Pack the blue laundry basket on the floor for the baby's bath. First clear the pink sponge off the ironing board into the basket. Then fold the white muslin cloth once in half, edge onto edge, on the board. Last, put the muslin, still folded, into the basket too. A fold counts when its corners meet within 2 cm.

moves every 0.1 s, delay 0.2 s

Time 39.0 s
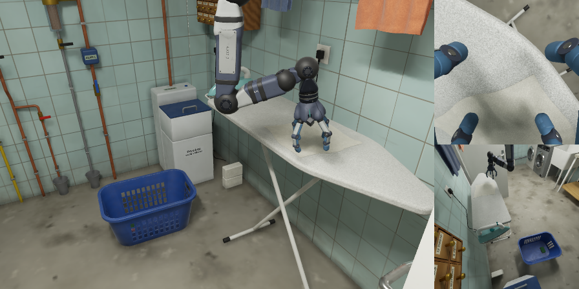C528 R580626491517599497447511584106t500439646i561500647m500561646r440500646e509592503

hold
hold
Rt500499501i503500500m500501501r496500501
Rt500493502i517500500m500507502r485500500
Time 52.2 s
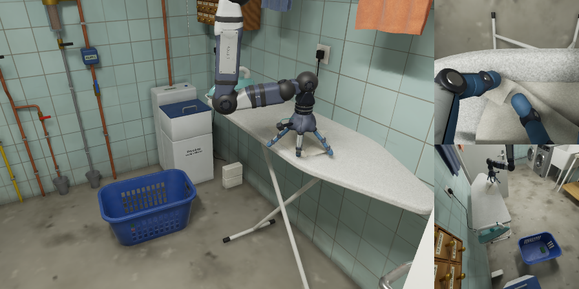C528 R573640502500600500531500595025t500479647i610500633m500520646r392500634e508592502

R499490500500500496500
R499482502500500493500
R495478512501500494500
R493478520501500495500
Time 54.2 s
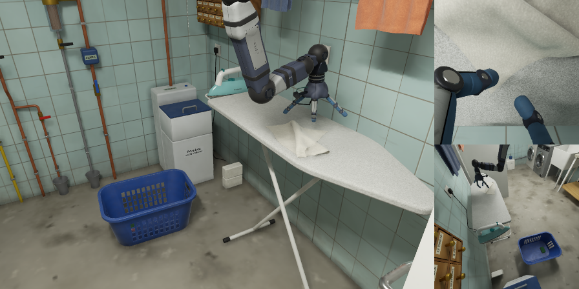C528 R601627554505600502530496595029t500478646i615500629m500523647r385500629e544586519

hold
R500500500
R501501499500502500500
R503505494500507500500
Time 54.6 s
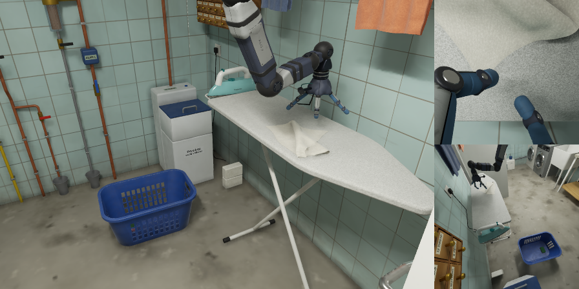C528 R602627557503600502530497595029t500478646i615500629m500523647r385500629e546584521

R506508489500513501500
R508511487500517501500
R509511487499518501500
R507511487499517502500
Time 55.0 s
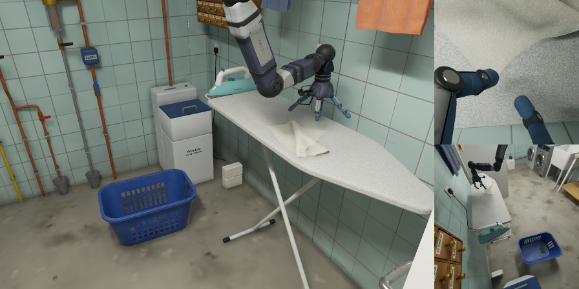C528 R604630554502600501543498590029t500478646i615500629m500523647r385500629e546584520

R507511488500516501500
R506511489500513501500
R504512491499509501500
R504511495
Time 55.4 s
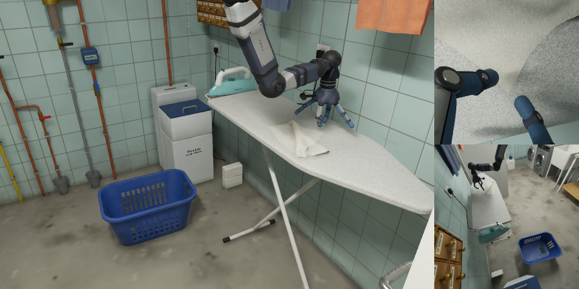C528 R607635548500600500565500576029t500478646i615500629m500523647r385500629e548584518

R502512497
R501512498
R500512499
R500507500
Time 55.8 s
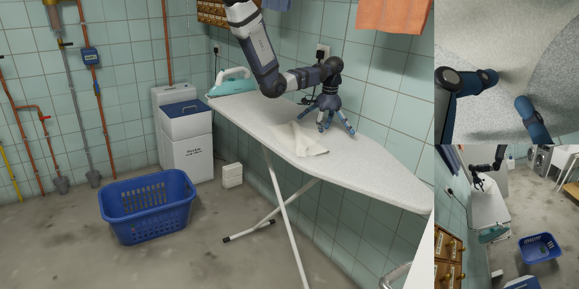C528 R608640546500600500568501574029t500478646i615500629m500523647r385500629e548584518

hold
hold
Rt500503500m499497500
Rt500505500m499496500
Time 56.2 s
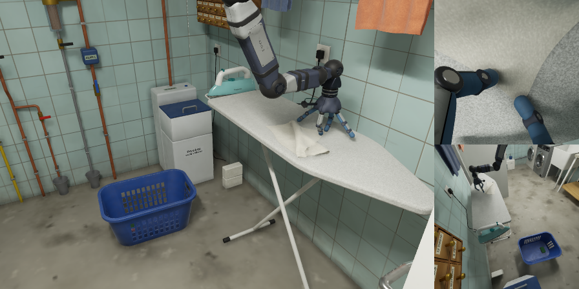C528 R608642546500600500568501574029t500477646i615500629m501522646r385500629e548584517

hold
Rt500505500m500496500
Rt500505500m500496500
Rt500505500m500496500
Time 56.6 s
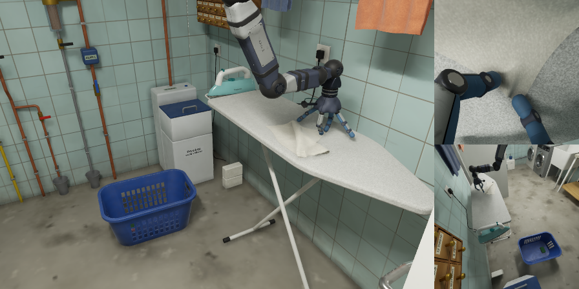C528 R608642546500600500568501574021t500482647i615500629m500519646r385500629e548584517

Rt500505500m500495500
R500501500t500505500
Rt500505500m500495500
Rt500505500m500495500
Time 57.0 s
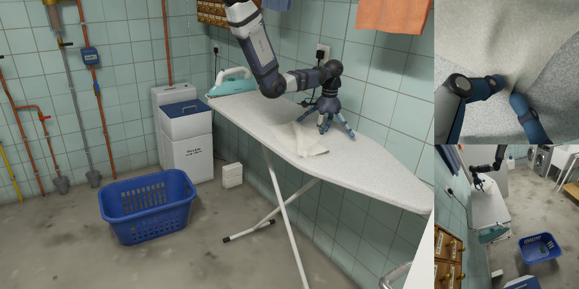C528 R608642546500600499568501574012t500487647i615500629m500515647r385500629e548584517

Rt500506500m500495500
Rt500502500m500494500
Rt500501499m500493499
Rt500502498m500496498
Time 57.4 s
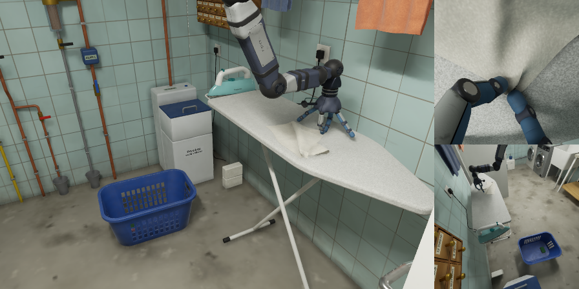C528 R608642546500600499568501574004t500491648i615500629m500511648r385500629e548584517

Rt500508497i498500502m500493496r501500501
Rt500510496i495500504m500490494r504500504
Ri494500505r508500506
Ri494500505r507500506
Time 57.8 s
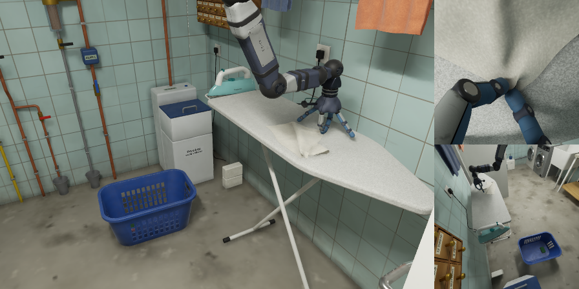C528 R608642546500600500568500574000t500493647i614500630m500509647r386500630e548584517

Ri494500505r506500505
Ri493500505r507500505
Ri493500504
R497494500501499499500i493500504
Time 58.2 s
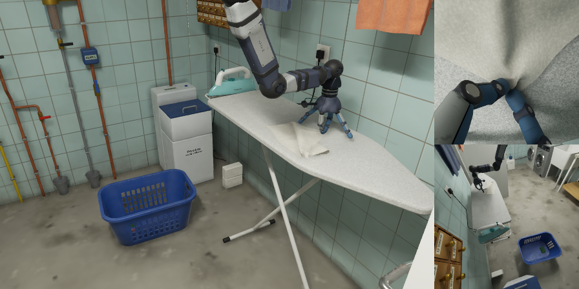C528 R608642546500600499568501574000t500493647i605500636m500509647r395500637e548584517

R492481501501496498500i493500504r504500503
R487474502501491497500i493500504r505500503
R485477502502486495500i494500503r503500502
R483482501502483494500i494500503r500501500
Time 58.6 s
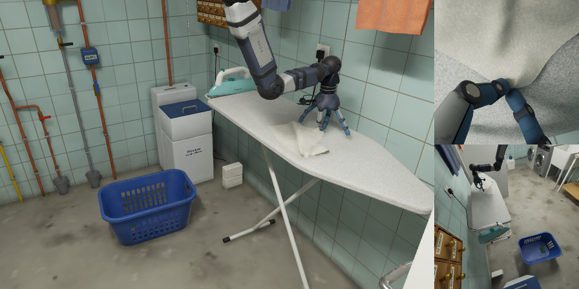C528 R605635547503600501563498578000t500494647i597500641m500509647r401500641e545586516

R481485501502483493500i495500503r500501500
R479486502502483493500
R476488502502483494500r500499500
R473489503502482495500
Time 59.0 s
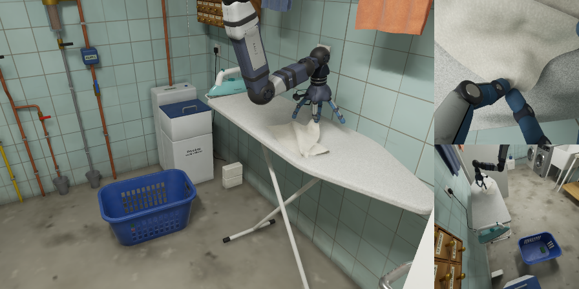C528 R598628547512599506541490591000t500494647i591500645m500509647r402500642e535589513

R471491503501482495500
R470493503500482496500
R469495504499482497500r500501500
R468497504499481498500
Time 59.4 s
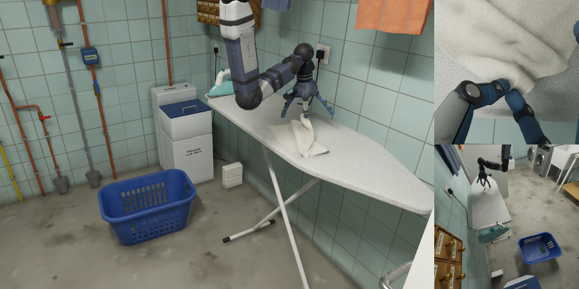C528 R586624549517598511514486598000t500494647i590500645m499509647r402499642e525591508

R468500504498481499500
R469503503498481500500
R471505504498481500500
R472507503498482500500
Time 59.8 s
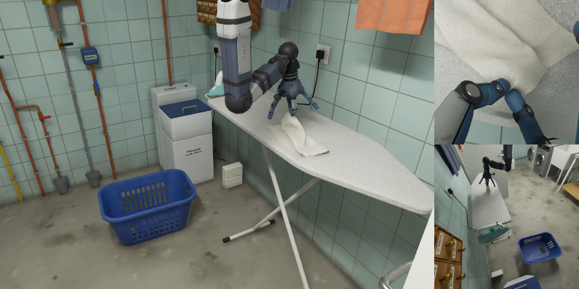C528 R572623550516598513486489598000t500494647i590500645m499509647r402500642e517592503

R474509503497482500500
R477512503497482501500
R480513503496482502500
R483515502495482503500
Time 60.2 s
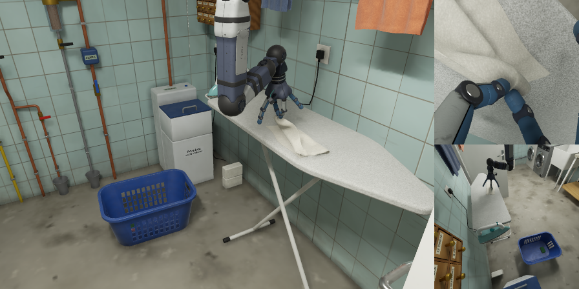C528 R561627552513598513460493591000t500494647i590500645m499509647r402500642e512592498

R486516502495483503500
R489518502493488505500
R492519502491495506500
R495515502493499505500
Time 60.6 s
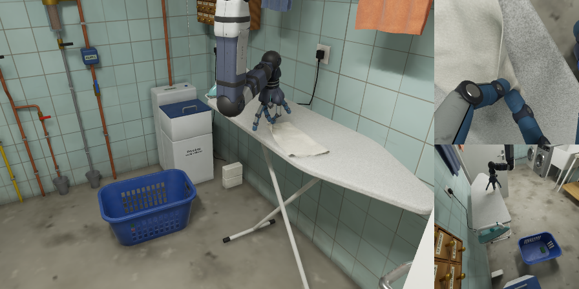C528 R554634552505600506440498580000t500494647i590500645m498509647r402500642e512592497

R497508500497500503500
hold
hold
hold
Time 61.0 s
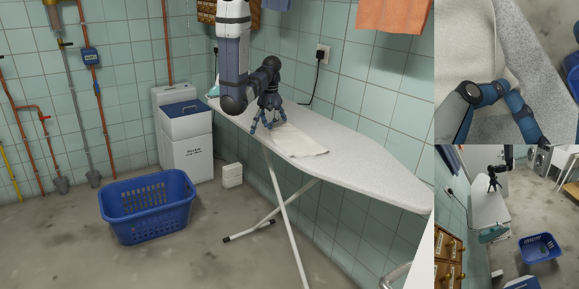C528 R553638553501600500439500580000t500494647i590500645m498509647r402500642e514592500

R501503500
R502507500
R502508500
R502507500
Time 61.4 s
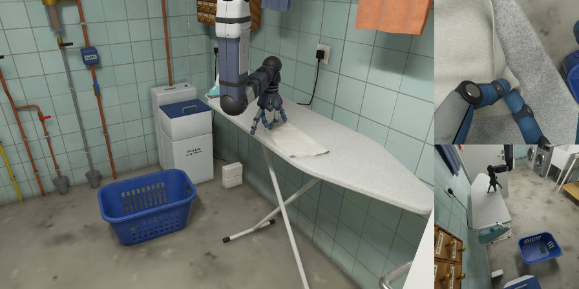C528 R553639553501600500439500580000t500494647i590500645m498509647r402500642e514592500

R501504500
hold
hold
R500502501
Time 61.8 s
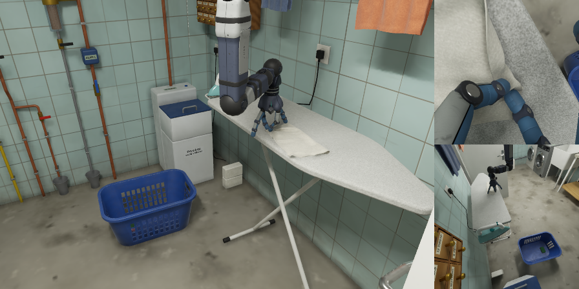C528 R554641553501600500440500580000t500494647i590500645m498509647r402500642e514592500

R499502502t500502497i506500497m502495496r496500497
R498502502t500491499i516500490m502506498r492500494
R498502502t500484500i517500489m501514500r486500489
R498501502t500483500i513500491m501516501r487500489
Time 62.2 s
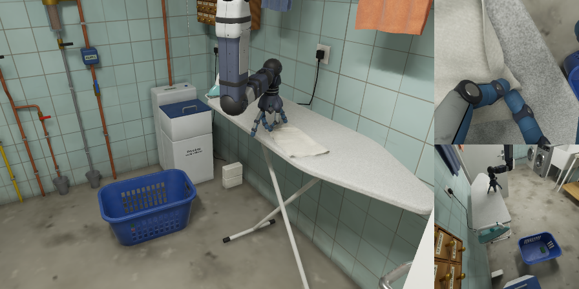C528 R553641553501600500440500580000t500493646i593500644m499509646r400500641e514592500

R498500503t500486501i510500493m500511502
R498500503t500491501
R498500503i505500496m500501500r499500500
Rt500497500i503500497r499500500
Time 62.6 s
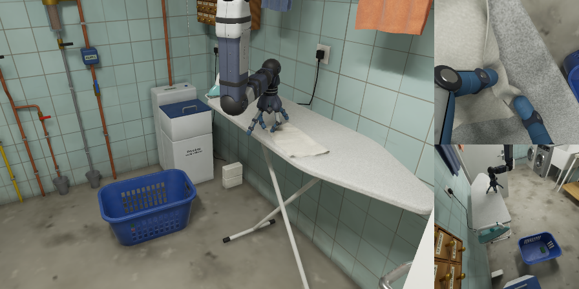C528 R552642554501600500440500580033t500474646i611500632m500523647r387500629e514592500

R499501502t500499500
R499501502i502500499
R499499502t500501500
R499496501t500502500
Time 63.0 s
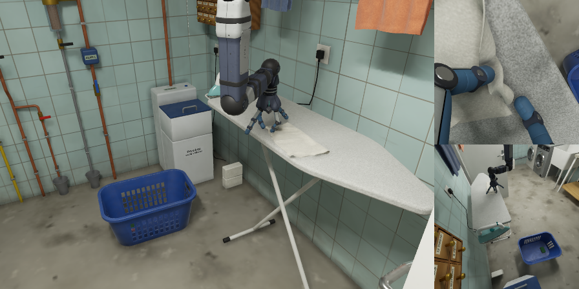C528 R552642555501600500440500580035t500472646i614500629m500523646r385500629e515592501

R499492500t500503500
R499485499t500503500
R499480497
R497477491504500497500t500502500
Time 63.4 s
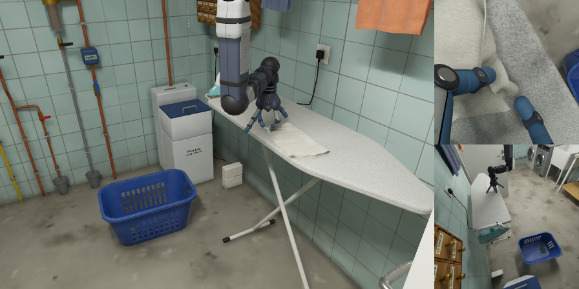C528 R551639555501600500439500580033t500474646i615500629m500523646r385500629e515592501

R496478487508500495500
R496487489506500496500
hold
hold
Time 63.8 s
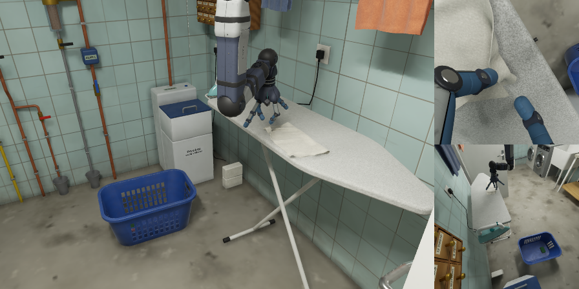C528 R550630552505600508439497579031t500477646i615500629m500523646r386500629e512592497

hold
R503498494502507499500
R506495488504514499500
R506494485504516499500
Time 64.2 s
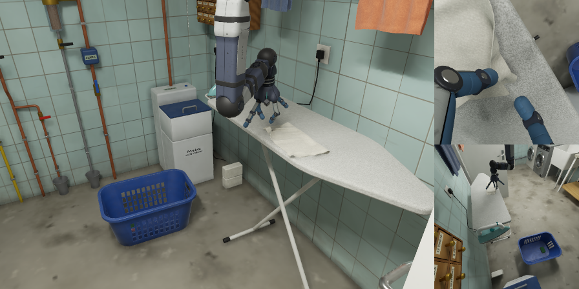C528 R551629551507599509442496582030t500477646i615500629m500523646r386500629e510592494

R507494486503516499500
R507495485502517499500
R507495486502517499500
R507494486502517499500
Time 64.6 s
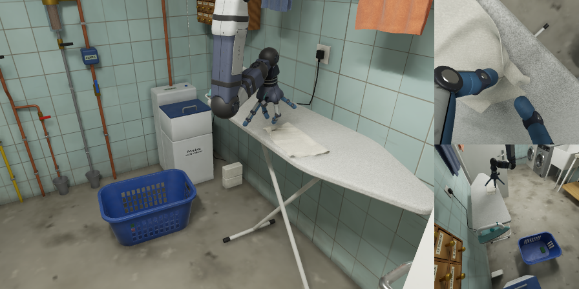C528 R554627544511599512464493593030t500477646i615500629m500523646r386500629e506591491

R507494486502516500500
R507494486502516500500
R507494486502517500500
R507495485502517500500
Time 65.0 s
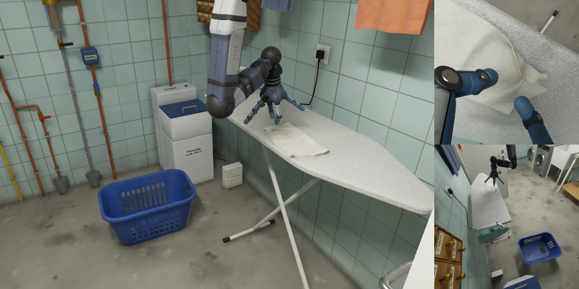C528 R557624538514598513488489599030t500477646i615500629m500523646r386500629e502590490

R507495485502516500500
R507494486501516500500
R507494487501516500500
R505496492501510499500
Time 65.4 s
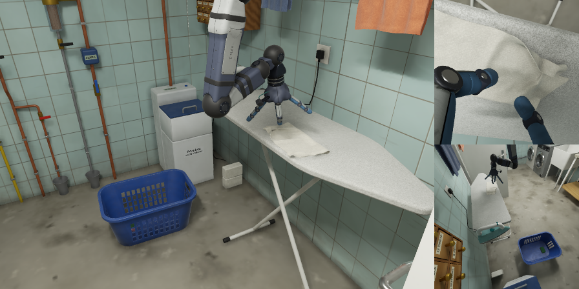C528 R560622532516598512512486598030t500477646i615500629m500523646r386500629e500590491

hold
hold
hold
R502503492497493500500
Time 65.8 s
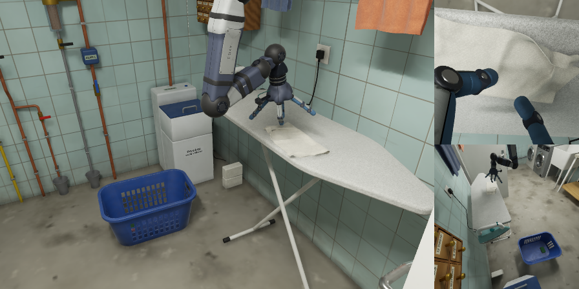C528 R561621530518598511521485597030t500477646i615500629m500523646r386500629e499590492

R504505484495486499500
R504506481494483499500
R504506481494483499500
R505506481494483499500
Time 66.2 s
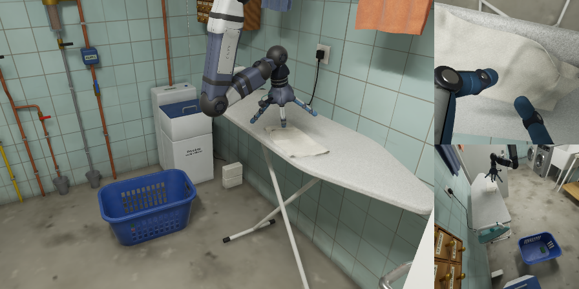C528 R562622526518598509508489599030t500477646i615500629m500523646r386500629e498590492

R505506480494483499500
R505506480494483500500
R504505481495483501500
R505505481495483501500
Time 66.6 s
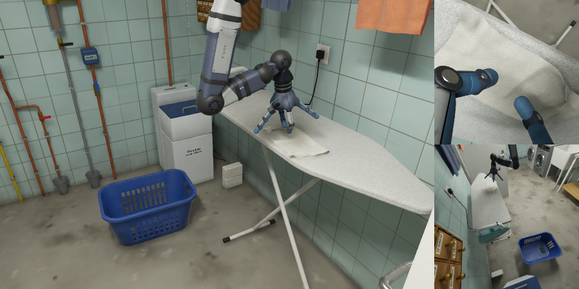C528 R564625517517598505482498598030t500477646i615500629m500523646r386500629e495589495

R505506481494483502500
R505506481495483502500
R505505482496484502500
R503503488497490501500
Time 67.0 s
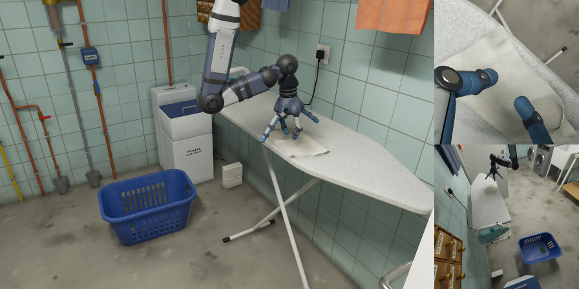C528 R566627509513599502458504591030t500477646i615500629m500523646r386500629e496590499

hold
hold
R500500500500500500500
hold
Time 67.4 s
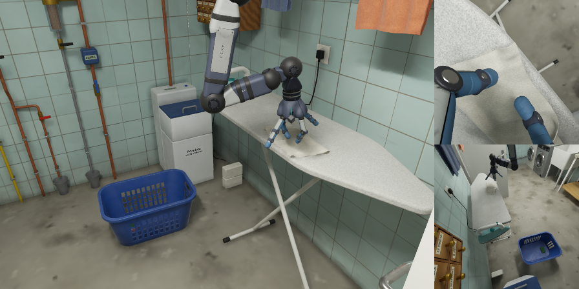C528 R567628505511599501447505585030t500477646i615500629m500523646r386500629e497590501

hold
R498502520502507501500
R496503539503515502500
R496504548504518502500
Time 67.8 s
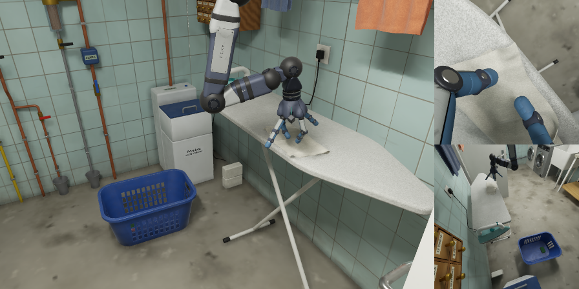C528 R567629508511599501450504587030t500477646i615500629m500523646r386500629e498590500

R496504548504518502500
R496504549505517502500
R496505549505517503500
R496505546504517503500
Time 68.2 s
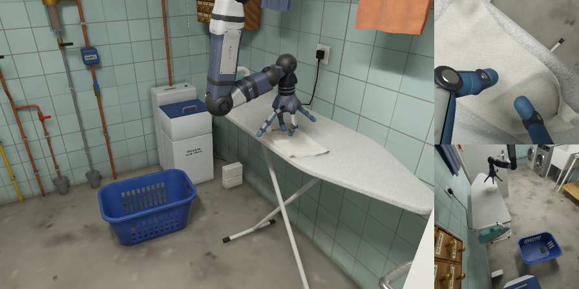C528 R565630528509600503474499597030t500477646i615500629m500523646r386500629e504591496

R496505543503516503500
R495510533501510503500
R495515524500504503500
R494519515499501504500
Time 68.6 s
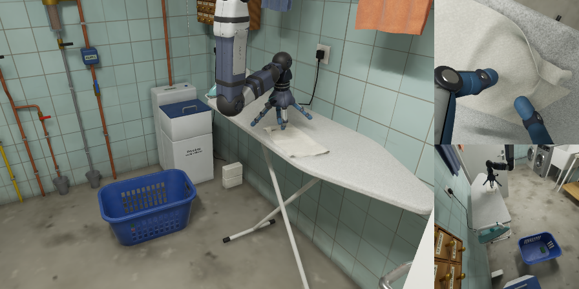C528 R563633546506600504495496600030t500477646i615500629m500523646r386500629e513592499

R493520509498500504500
R488514504498500503500
R483506501498500502500
R480501499
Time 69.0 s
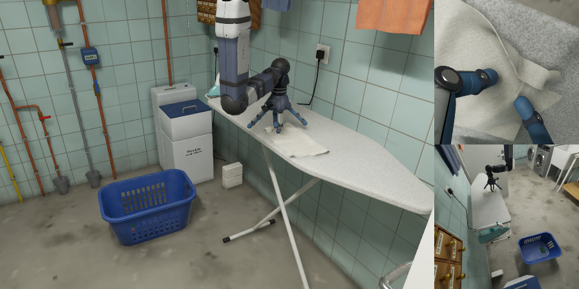C528 R560641550502600501496499600030t500477646i615500629m500523646r386500629e515592501

R480500499
R480500499500500501500
R481500499
R481500499
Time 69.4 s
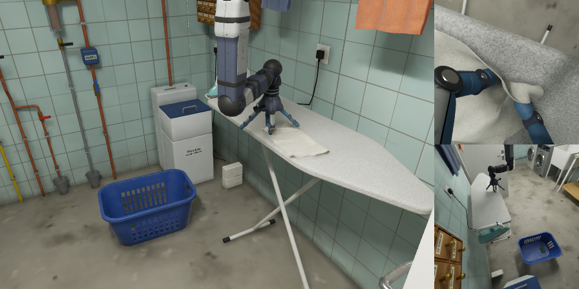C528 R551641550501600500496500600030t500477646i615500629m500523646r386500629e512592497

R480500499501500500500
R480496499502500499500
R483492498503499499500
R491482497504497498500
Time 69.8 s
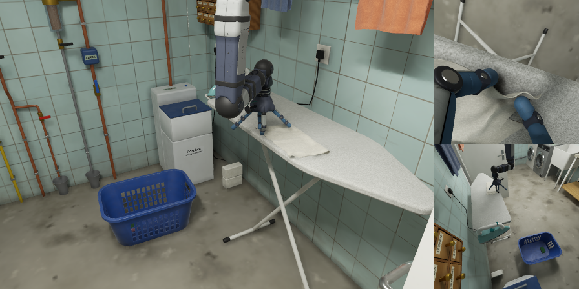C528 R544641549501600501497499600030t500477646i615500629m500523646r386500629e510592493

R501473494505495497500
R513474491504490496500
R519482488502486496500
R514491492500490498500
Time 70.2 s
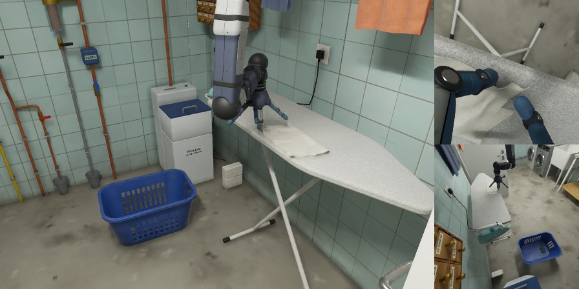C528 R543631547505600508488493599030t500477646i615500629m500523646r386500629e507591488

R505498497500496499500
R501500500
hold
R501500501500499500500
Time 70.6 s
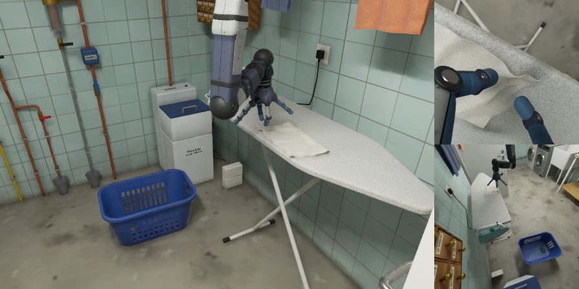C528 R546629545506599509478493597030t500477646i615500629m500523646r386500629e506590488

R505501502499492499500
R509502504498485499500
R511502504498482498500
R511502504499481498500
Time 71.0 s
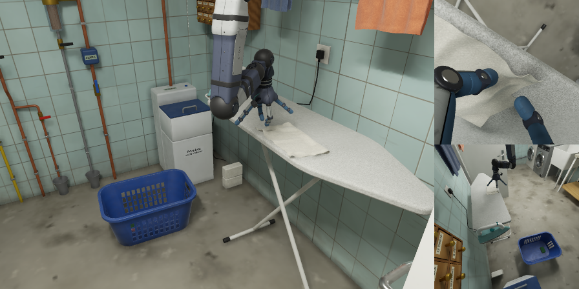C528 R548629545507599509471494595030t500477646i615500629m500523646r386500629e506591489

R510502504499481498500
R510502504498481498500
R510502504498481498500
R511502504499481498500
